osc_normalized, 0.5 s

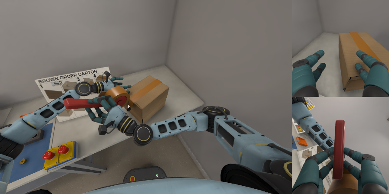R 369 168 1185, 57 79 22, 39 -49 78, 15, tips 19 -18 131, 19 13 129, -19 12 128, -19 -19 132. L 581 78 1074, 47 -79 -39, -85 -52 3, 76, tips 18 46 131, 19 -46 131, -19 -46 131, -19 46 131. Base. Head -6 50. Camera 127 -7 1486, 64 -7 -77, -10 -99 0

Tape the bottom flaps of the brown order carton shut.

[-0.039, 0.008, -0.168, -0.339, -0.276, 0.001, 1.00, 0.000, 0.006, -0.007, 0.000, 0.000, 0.000, 0.000, 0.001, 0.008, 0.000, 0.000, 0.000, 0.000, 0.000, 0.000, 0.000, 0.000, 0.000, -0.35, 0.000, 0.000, 0.000, 0.000, 0.000, 0.000, 0.000, 0.000, 0.000, 0.000, 0.000, 0.000, 0.000, 0.000, 0.000, 0.000, 0.000]
